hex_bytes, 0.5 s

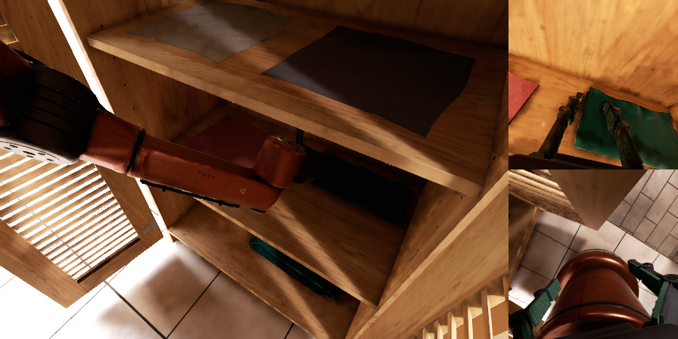R -57 530 -134, 0 100 0, 17 0 -99, 138. L 168 523 527, 49 62 61, 82 -9 -57, 50. Camera 550, -1 73 69, 100 2 0

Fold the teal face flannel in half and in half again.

8008008008008008000007E27F781C8057F8805EDE
